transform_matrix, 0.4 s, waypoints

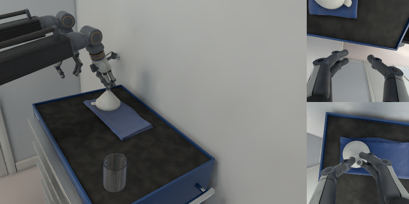R 778 -27 117, 32 7 -94, 19 -98 0, 6, tips 0 -14 145, 12 11 147, -12 9 147. L 670 148 120, -1 -1 -100, -99 -12 1, 45, tips 0 31 146, 12 -30 147, -12 -30 146. Camera 325 -891 603, 56 66 -50, 80 -60 10
right matrix: 0.927 0.189 0.324 0.778 0.177 -0.982 0.066 -0.027 0.331 -0.004 -0.944 0.117; gripper: 0.006; thumb: 0.000 -0.014 0.145; index: 0.012 0.011 0.147; middle: -0.012 0.009 0.147
left matrix: 0.125 -0.992 -0.010 0.670 -0.992 -0.125 -0.005 0.148 0.004 0.011 -1.000 0.120; gripper: 0.045; thumb: 0.000 0.031 0.146; index: 0.012 -0.030 0.147; middle: -0.012 -0.030 0.146

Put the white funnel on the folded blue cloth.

right matrix: 0.927 0.188 0.324 0.779 0.177 -0.982 0.066 -0.029 0.330 -0.004 -0.944 0.117; gripper: 0.000; thumb: 0.000 -0.006 0.141; index: 0.012 0.003 0.144; middle: -0.012 0.003 0.144
left thumb: 0.000 0.031 0.145; middle: -0.012 -0.031 0.147
